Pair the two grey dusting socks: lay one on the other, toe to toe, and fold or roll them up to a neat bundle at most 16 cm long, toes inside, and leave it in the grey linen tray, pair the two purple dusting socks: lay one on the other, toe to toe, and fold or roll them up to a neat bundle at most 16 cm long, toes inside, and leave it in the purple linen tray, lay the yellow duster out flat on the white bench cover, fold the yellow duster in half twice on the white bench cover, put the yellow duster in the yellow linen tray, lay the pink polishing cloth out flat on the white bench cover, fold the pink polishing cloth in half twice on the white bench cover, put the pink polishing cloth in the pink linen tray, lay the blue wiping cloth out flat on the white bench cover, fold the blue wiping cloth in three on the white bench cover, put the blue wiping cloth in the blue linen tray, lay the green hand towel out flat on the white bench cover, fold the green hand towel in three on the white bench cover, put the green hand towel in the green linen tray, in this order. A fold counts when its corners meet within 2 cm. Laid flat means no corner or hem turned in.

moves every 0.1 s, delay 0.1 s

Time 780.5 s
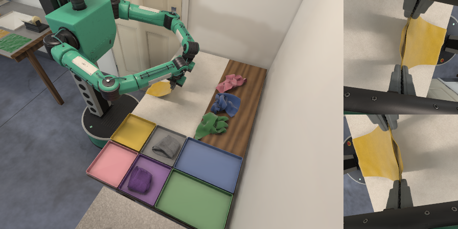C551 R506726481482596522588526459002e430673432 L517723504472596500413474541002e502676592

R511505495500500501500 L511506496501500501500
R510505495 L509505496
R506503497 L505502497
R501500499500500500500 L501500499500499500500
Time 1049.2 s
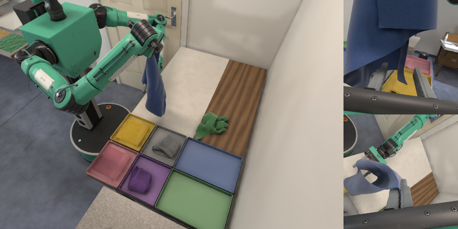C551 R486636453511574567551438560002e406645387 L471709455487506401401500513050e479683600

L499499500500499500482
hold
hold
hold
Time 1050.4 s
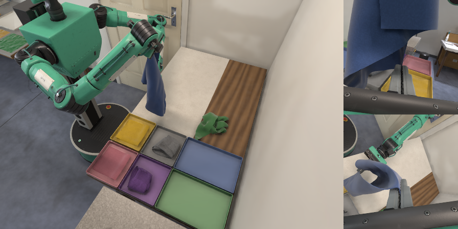C551 R486636453511574567551438560002e406645387 L471709455488506401401500512002e479684600

hold
hold
hold
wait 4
R497500500500503499500 L500498505502501500500
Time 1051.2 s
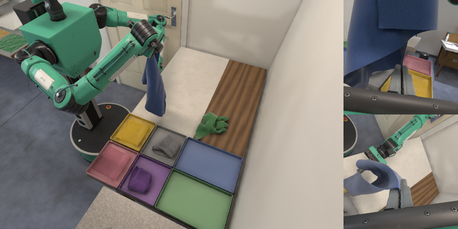C551 R486636453511574567551438560002e406645387 L471709455488506401401500512002e479684600

R495501500500506499500 L502497510505502499500
R494502500500508500500 L504496512507502498500
R494502500500509500500 L504496513507502498500
R495503500500510500500 L504495514508502499500
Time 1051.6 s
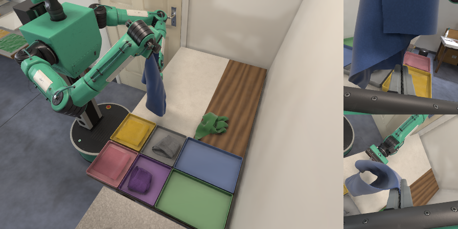C551 R485637453516574566555438556002e404646384 L472708459486511402401500514002e481675602

R495503500500511500500e489500490 L505494516509502499500
R494504500500511500500 L506494518509502498500
R492504500500512500500 L506494519509502498500
R492507501500513500500 L506493522510503498500
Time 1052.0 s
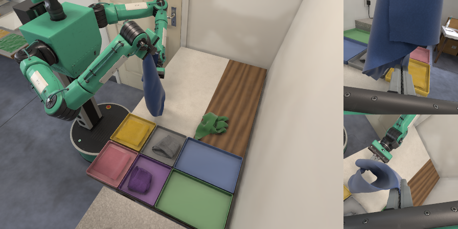C551 R483639453526574562563438547002e399646380 L475706465484523404401500517002e482656603

R492507502500513501500 L507491525510503497500
R490508502499513502500 L508489528511505493500
R489509503498514504500 L508489530511506489500e485440497
R488511504497513504500e492494495 L508489532511507487500e483451502
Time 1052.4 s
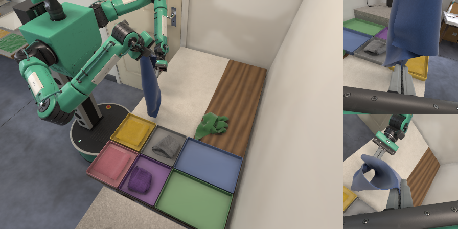C551 R480643454537575554573440533002e393646375 L479702477481539410403504522002e478626604

R487512504497513504500 L508489533510507488500e483468512
R487512504498513504500 L509488533510508488500e484482520
R487515506498513505500 L508489533511508488500e484492525
R486516506497514505500 L508489534511506488500e483496527
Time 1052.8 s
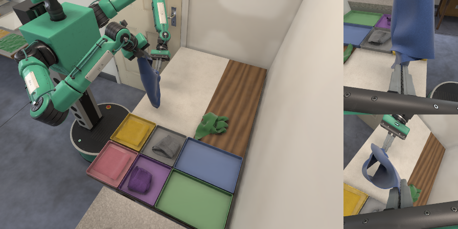C551 R475648455542579544581445520002e390644373 L482698491481555419407517534002e470617613

R485517507497514506500 L507487535512504489500e482497527
R484517508498514506500 L505487534513502490500e482498525
R483520508498514507500 L504487532514499491500e483497522
R484521507497513507500 L502488529514497493500e485498518
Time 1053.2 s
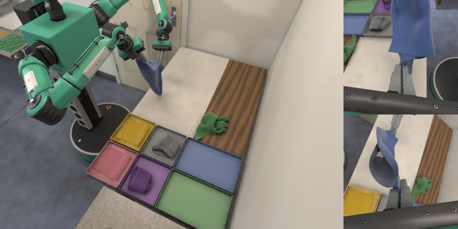C551 R469656459543584532588453504002e390641373 L486693506487570430412524541002e461616625

R484521507497513507500 L501488526514497494500e487497514
R485521507498513507500 L500490524513497494500e489496510
R486520507498513507500 L498491522513497493500e491495507
R487520506498512507500 L497492520512497494500e493496505
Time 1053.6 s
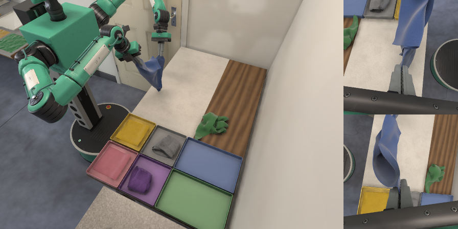C551 R464664461540589522591461490002e391640375 L486689516495582443412524541002e457615630

R488519505499510506500 L497493518511498496500e496500504
R488518505499509505500 L497494516510498497500e498501503
R488518505500509505500 L496496514509498497500e498500502
R489517505500508505500 L495496512508498497500e499498500
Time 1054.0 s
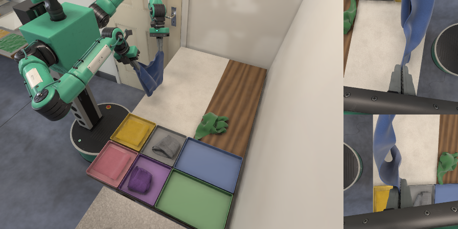C551 R459673464535593514592469475002e395640377 L486686524503590458412523541002e453614633

R489516504500508505500 L495496511508498497500e500498499
R491514503499507505500 L495497509508499497500e501497497
R492514503499507504500 L496498509507499497500e501498497
R492513503499507504500 L496498508507499498500e501499497
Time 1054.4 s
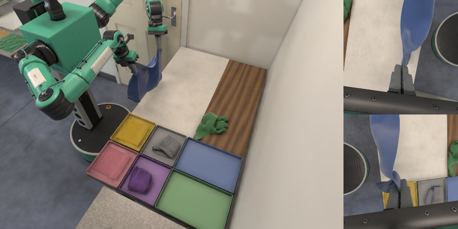C551 R455679466530595510591475466002e397641378 L484686529508594467412522542002e453614634

R491512503500506503500 L496498507506498498500e502500498
R493509502500504502500 L496498505505499498500e503501498
R496503501500502501500 Le502500498
L498500501
